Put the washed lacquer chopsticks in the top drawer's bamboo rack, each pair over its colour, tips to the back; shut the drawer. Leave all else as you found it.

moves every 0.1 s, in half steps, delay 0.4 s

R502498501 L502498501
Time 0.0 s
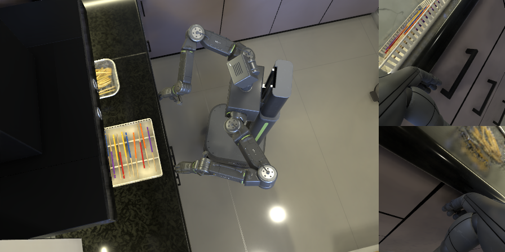C571 R463934442501600500402501519081t513490603i518589604m503589605r489590602l476588586e503867508 L491924337501600499598499482081t513510603i518411604m503410605r489410602l476412586e585875315

hold
R507500504495504497500
R513504506489508489500
R523506508478514480500e505508526
R533506509469520469500e511510538
R544504507457528460500e515512552
R552496506447536451500e520518563
R557484503436542444500e528522576
R562468500426550437500e535528586
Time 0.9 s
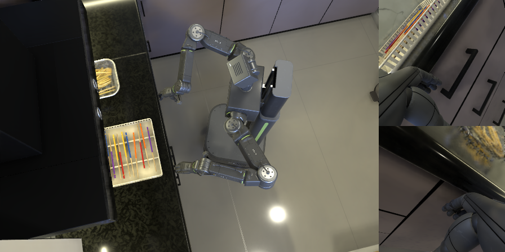C571 R465934442505600496403506522081t513490603i518589604m503590605r489590602l476588586e504868510 L491924337501600500598499482081t513510603i518411604m503410605r489410602l476412586e585875315

R561448497416560428500e545532595
R554422498405568421500e556538602
R540394504398576415500e567542605
R523368516391582411500e582546606
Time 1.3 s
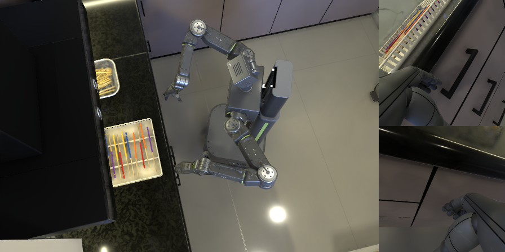C571 R473934442525591468413536533081t513490603i518589604m503590605r489590602l476588586e507870519 L491924337501600500598499482081t513510603i518411604m503410605r489410602l476412586e585875315

R502344538386588406500e594548606
R480328567379592402500e609550603
R458320605376596399500e621552596
R441324646372596396500e636552590
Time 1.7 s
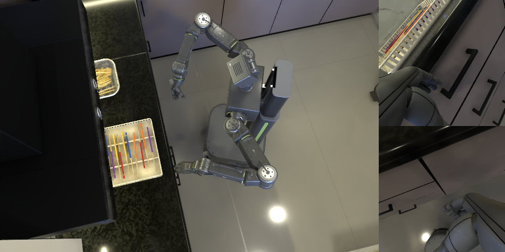C571 R481925440535558427442575532081t513490603i518589604m503590605r489590602l476588586e514875534 L491924337501600500598499482081t513510603i518411604m503410605r489410602l476412586e585874315

R434340685371596393500e645550578
R437364721368594391500e655544564
R449396749367590392500e662540551
R467430766367584394500e666534536
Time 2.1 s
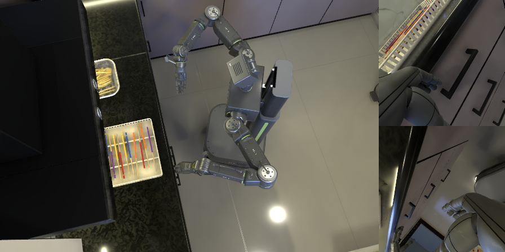C571 R480899444504491400495599491081t513490603i518589604m503590605r489590602l476588586e530881550 L491924337501600500598499482081t513510603i518411604m503410605r489410602l476412586e585875315

R492462771367578399500e666528521
R520494762368572403500e666520507
R548518742369566409500e664512492 L502500501
R571538715373560417500
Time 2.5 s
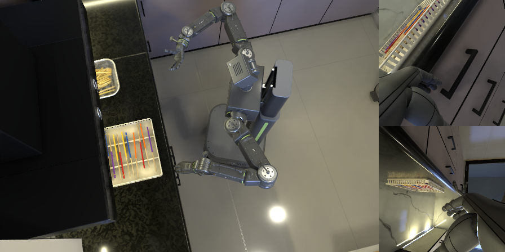C571 R466870479431449449522553418081t513490603i518589604m503590605r489590602l476588586e553888561 L491924338501600500598499482081t513510603i518411604m503410605r489410602l476412586e585875315

R590548683377554424500e649496467
R603554649384546430500e639492458
R611552614390540438500e626490453
R613548582398534446500e615486448
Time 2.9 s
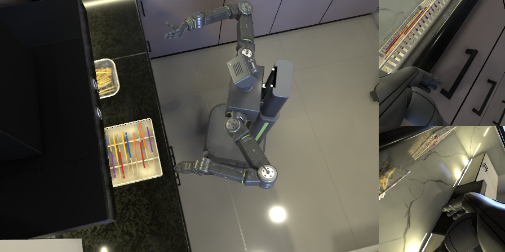C571 R466869523402483511492480402081t513490603i518589604m503590605r489590602l476588586e579892563 L491924338501600500598499482081t513510603i518411604m503410605r489410602l476412586e584875315

R609542556406528455500e601484446
R600534535417524462500e589482447
R589526517428518468500e573484451
R575520505439514473500e559482456
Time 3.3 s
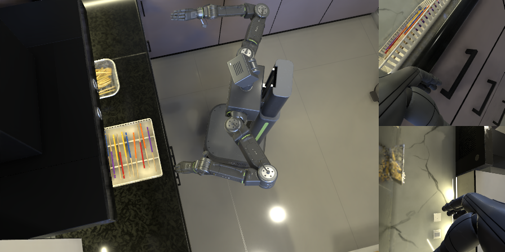C571 R481879549412536531452437438081t513490603i518589604m503590605r489590602l476588586e601891558 L491924338501600500598499482081t513510603i518411604m503410605r489410602l476412586e584874315

R560514499450510478500e547484463
R547508496461508483500
R532504496472506488500
hold
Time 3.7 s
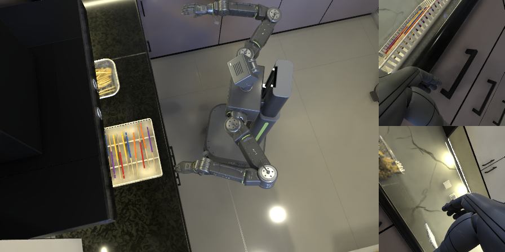C571 R498886556427567517431430479081t513490603i518589604m503590605r489590602l476588586e616888550 L491924338500600499598499482081t513510603i518411604m503410605r489410602l476412586e584874315

R509500498
hold
hold
hold
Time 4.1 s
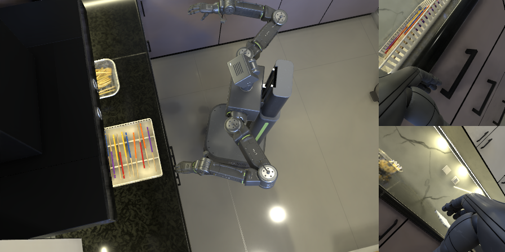C571 R506889555435576503424435500081t513490603i518589604m503590605r489590602l476588586e623886544 L491924338500600499598499482081t513510603i518411604m503410605r489410602l476412586e584874315

hold
B500501505
B501502513
B501503523
B502505533
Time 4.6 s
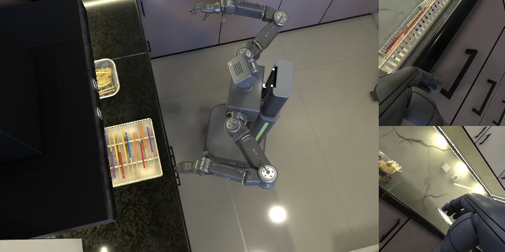C571 R508889555436577501423436502081t513490603i518589604m503590605r489590602l476588586e624886544 L491924338500600499598499482081t513510603i518411604m503410605r489410602l476412586e584874315

B502507542
B503508551
B503509558
B503510565
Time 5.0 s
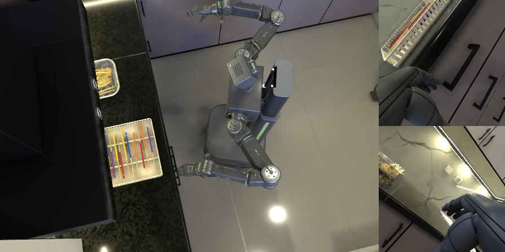C571 R503889552436577499423436500081t513490603i518589604m503590605r489590602l476588586e619886545 L494924334500600499599499485081t513510603i518411604m503410605r489410602l476412586e588874315

B503511571
B503512577
B504513581
B504513583
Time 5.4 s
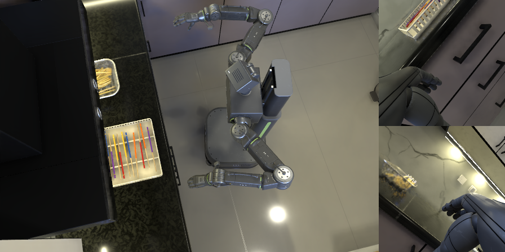C571 R483889534437577489424436487081t513490603i518589604m503590605r489590602l476588586e602886546 L509924318501600500600499502081t513510603i518411604m503410605r489410602l476412586e603874314

B504513585
R500500500 B504513585
B504513585
B504513583
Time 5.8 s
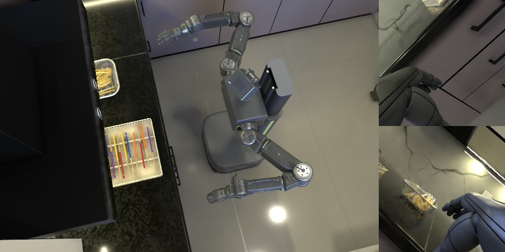C571 R460889505441577475429436470081t513490603i518589604m503590605r489590602l476588586e574886543 L534924300501600500597499524081t513510603i518411604m503410605r489410602l476412586e626874317

B503513580
B503512575
B503511570
B503510563
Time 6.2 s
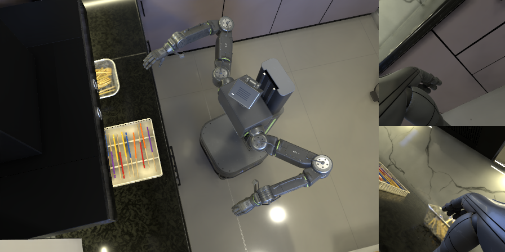C571 R444889468449577461438436454081t513490603i518589604m503590605r489590602l476588586e545886533 L565924288501600500588499547081t513510603i518411604m503410605r489410602l476412586e650875326

B503509556
B503507548
B502506540
B501505531
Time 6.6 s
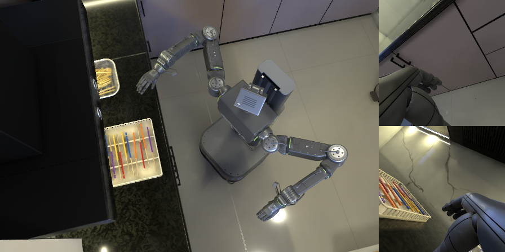C571 R437889434458577452450436442081t513490603i518589604m503590605r489590602l476588586e522886518 L595924283501600500576499564081t513510603i518411604m503410605r489410602l476412586e669875340

B501503521
B501501511
hold
hold
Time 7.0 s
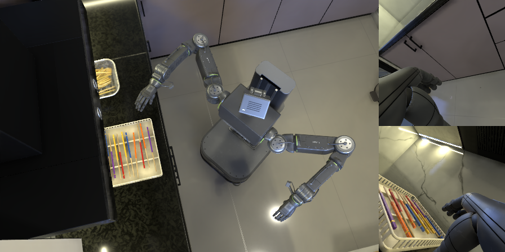C571 R437889414464577447457436436081t513490603i518589604m503590605r489590602l476588586e508886506 L611924284501600500568499573081t513510603i518411604m503410605r489410602l476412586e680875350

hold
hold
hold
R500494500 L500494500
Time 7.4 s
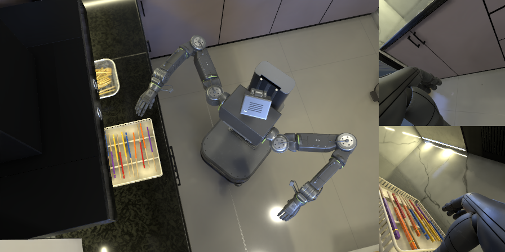C571 R437889407467577445460436435081t513490603i518589604m503590605r489590602l476588586e505886502 L616924284501600500565499576081t513510603i518411604m503410605r489410602l476412586e683875354

R500484500e500484500 L500484500e500484500
R500472500e500470500 L500470500e500470500
R500458500e500454500 L500458500e500454500
R500446500e500448500 L500446500e500448500
R500434500e498444499 L500436500e500444500
R500430500e498440499 L500430500e501442502
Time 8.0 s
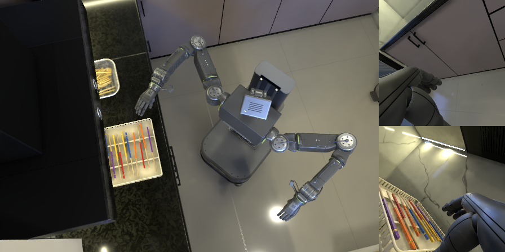C571 R437888408467577445460436435081t513490603i518589604m503590605r489590602l476588586e505886502 L616923284501600500565499576081t513510603i518411604m503410605r489410602l476412586e683874354

R500434500e498440499 L500434500e500442500
R500438500e500440500 L500438500e500440500
R500438500e500440500 L500438500e500440500
R500440500e500440500 L500442500e500440500
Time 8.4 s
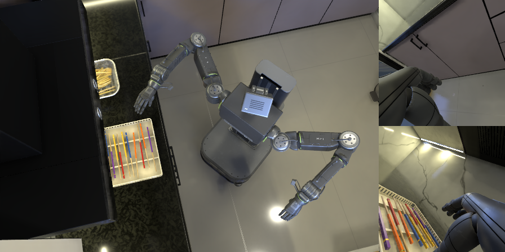C571 R437880408467577445459436435081t513490603i518589604m503590605r489590602l476588586e505878502 L616916284501600500565499576081t513510603i518411604m503410605r489410602l476412586e683867354

R500440500e500440500 L500442500e500440500
R500442500e500440500 L500442500e500440500
R499440498e500440500 L500440500e500440500
R499440498e500440500 L500438500e500440500
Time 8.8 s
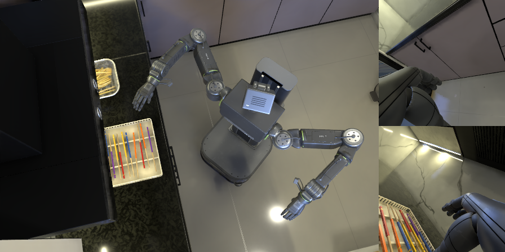C571 R437870408467577445460436435081t513490603i518589604m503590605r489590602l476588586e504869502 L616905284501600500565499576081t513510603i518411604m503410605r489410602l476412586e683857354

R500440500e500440500 L500438500e500440500
R500440500e500440500 L500440500e500438500
R500438500e500438500 L500438500e500438500
R500438500e500438500 L500438500e500438500
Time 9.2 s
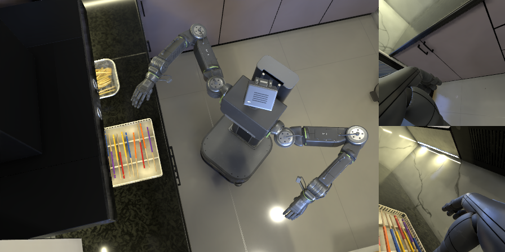C571 R437861408467577445460436435081t513490603i518589604m503590605r489590602l476588586e504859502 L616896284501600500565499576081t513510603i518411604m503410605r489410602l476412586e683848354

R500438500e500438500 L500438500e500438500
R500440500e500438500 L499440498e500438500
R500442500e500440500 L499442498e500440500
R500444500e500442500 L500444500e500442500
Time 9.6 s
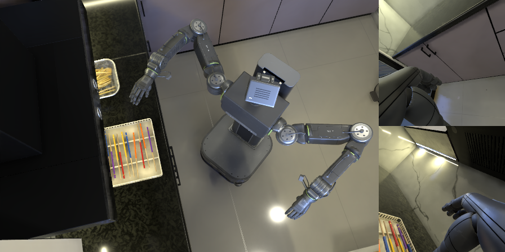C571 R437851408467577445460436435081t513490603i518589604m503590605r489590602l476588586e504850502 L616886284501600500565499576081t513510603i518411604m503410605r489410602l476412586e683838354

R500448500e502442499 L500448500e500442500
R500454500e502446501 L500456500e500444500
R500466500e502458501 L500466500e500456500
hold
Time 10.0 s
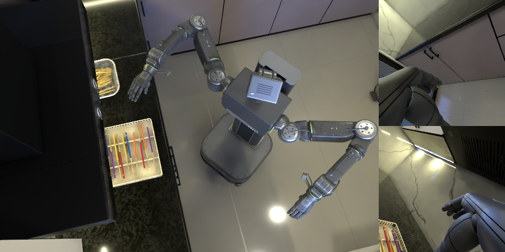C571 R437841408467577445460436435081t513490603i518589604m503590605r489590602l476588586e504840502 L616877284501600500565499576081t513510603i518411604m503410605r489410602l476412586e683829354

R500490500
hold
hold
hold
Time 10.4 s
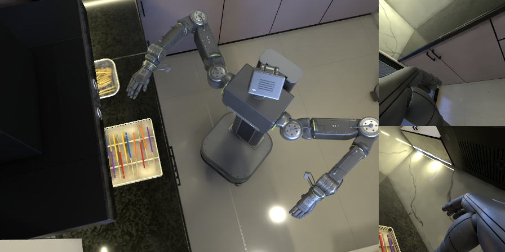C571 R437834408467577445460436435081t513490603i518589604m503590605r489590602l476588586e505832502 L616869284501600500565499576081t513510603i518411604m503410605r489410602l476412586e683820354

hold
E487505
E460517
E425531
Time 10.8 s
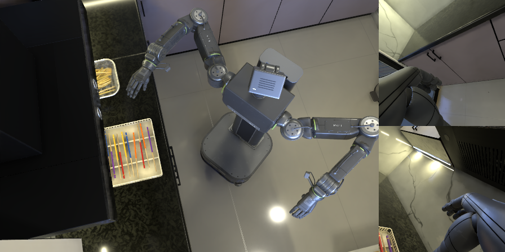C571 R437833408467577445460436435081t513490603i518589604m503590605r489590602l476588586e505831502 L616868284501600500565499576081t513510603i518411604m503410605r489410602l476412586e683819354

E393545
E371553
E365556
E376551
E403540
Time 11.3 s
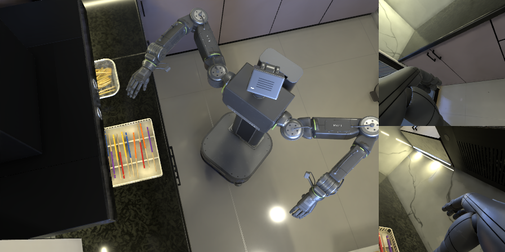C571 R437833408467577445460436435081t513490603i518589604m503590605r489590602l476588586e505830502 L616868284501600500565499576081t513510603i518411604m503410605r489410602l476412586e683819354

E440525
hold
hold
hold
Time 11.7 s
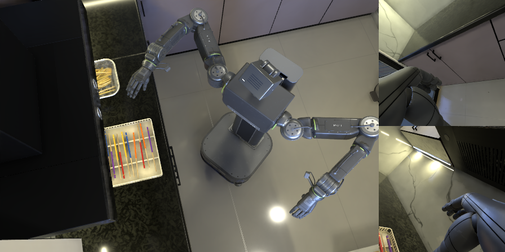C571 R437833408467577445460436435081t513490603i518589604m503590605r489590602l476588586e505830502 L616868284501600500565499576081t513510603i518411604m503410605r489410602l476412586e683819354

hold
hold
hold
L488504501502502501500t500498501i500502501m500503500r500503500l500502501
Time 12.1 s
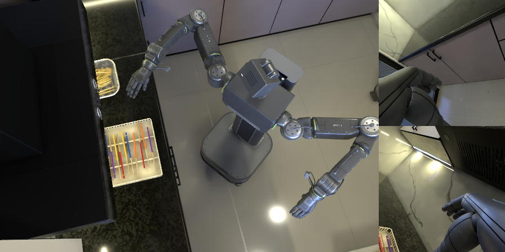C571 R437833408467577445460436435081t513490603i518589604m503590605r489590602l476588586e505830502 L616868284501600500565499576081t513510603i518411604m503410605r489410602l476412586e683819354

L474510504503506503500t500492501i500508501m500508500r500508500l500506503
L452518504504514506500t500489501i500512501m500512500r500512500l500508504
L432526504505520509500t500488500i500512500m500512500r500512500
L410536505508526510500t500488500i500511500m500512500r500512500l501506503
L393544508509530513500t500488500i500511500m500512500r500512500l501509502
L380548513511532514500t500486500i500511500m500512500r500512500l500510502
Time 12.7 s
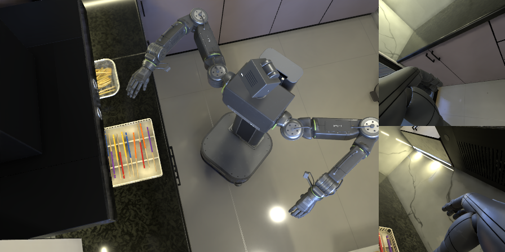C571 R437833408467577445460436435081t513490603i518589604m503590605r489590602l476588586e505830502 L614869285500600501566499575076t513505604i518417606m503416605r490416602l476416588e682819353

L374550519510534516500t500488500i500511500m500512500r500511500l500512500
L369552526509532515500t500491499i500504499m500502499r500505500l499507499
L369554532509532515500t500501500i500502500m500501500l499498499
L367554536507530514500t500499500i500502500m500502500r500502500l500496499
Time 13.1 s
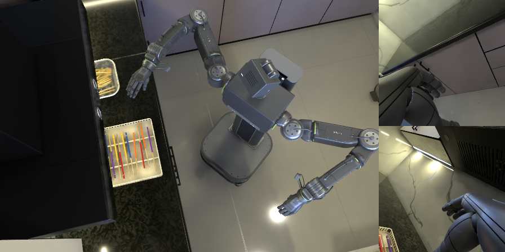C571 R437833408467577445460436435081t513490603i518589604m503590605r489590602l476588586e505830502 L600875286495600506576500565046t513490605i518432606m503432605r490432602l477427592e681821341

L368552543505528513500t501489498i500507499m500505500l500502499
L368550552500524513500t500499500i500502500m500502500l500499499
L368548563498522514500t500493498i500504499m500502499l500503500
L371546571495518515500t499504501i500498501m500500501l500504500
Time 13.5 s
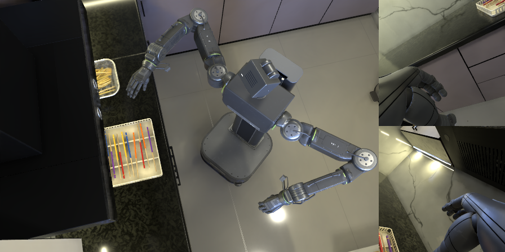C571 R437833408467577445460436435081t513490603i518589604m503590605r489590602l476588586e505830502 L580883289489599512586503550031t513482604i518439605m503438605r490439602l476433593e674828323

L375542575492516516500m500500501e401574428
L380540575490512517500
L384538576490510517500
L385540582487508518500
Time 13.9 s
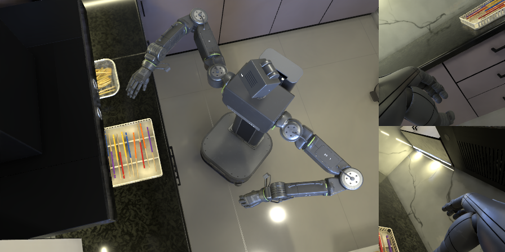C571 R437833407467577446460436435081t513490603i518589604m503590605r489590602l476588586e505830502 L559891297485598515592508538020t513475603i518444605m503442605r490441602l477435592e662839306

L387542587485506519500
L387540593484504521500
L388538596484502521500
L393536598483502523500e377614527
